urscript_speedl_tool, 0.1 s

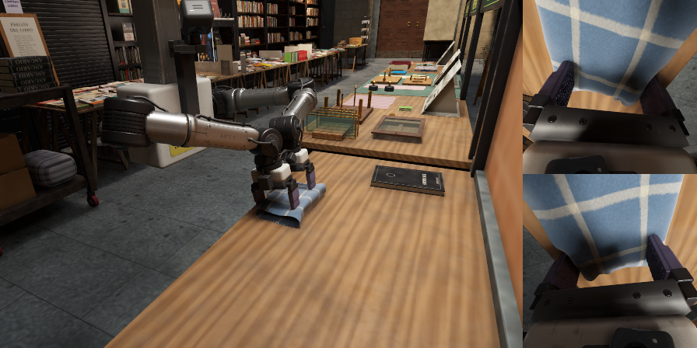R 31 436 802, 19 98 -9, 86 -21 -47, 94. L 91 436 914, 18 98 -10, -86 21 47, 92. Camera 472, -1 40 92, 100 3 0

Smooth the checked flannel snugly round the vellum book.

speedl(in_tool([-0.001, -0.013, -0.004, 0.00, 0.00, 0.00]), a=5) # right
rq_move(1) # right
speedl(in_tool([0.003, 0.022, 0.004, 0.00, 0.00, 0.00]), a=5) # left
rq_move(5) # left
